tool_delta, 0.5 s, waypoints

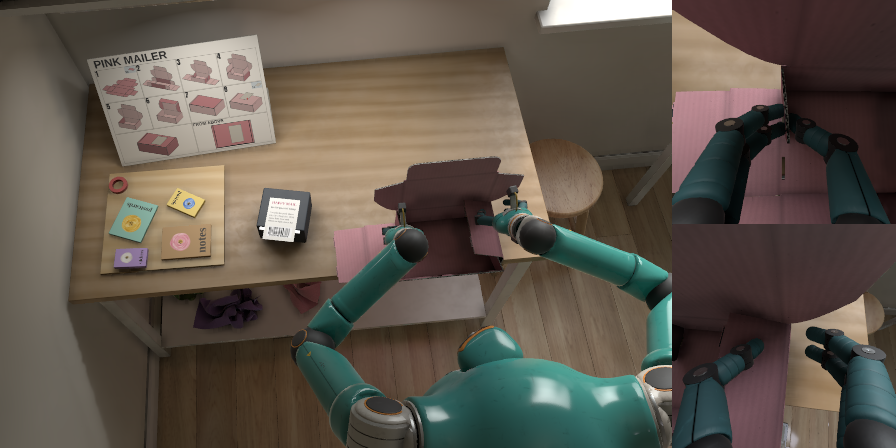R 342 1376 698, -15 75 64, 97 0 23, 45, tips 0 -31 143, 12 32 145, -12 32 146. L 118 1433 666, -2 85 52, 100 0 5, 0, tips 0 9 144, 12 -6 146, -12 -3 146. Base. Camera 2286, -2 90 44, 100 3 0

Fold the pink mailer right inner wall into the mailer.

R486496515497502503525t500483502i500509502m500509502 L499499503500500500500t500472483i500523487m500526483 B500500500
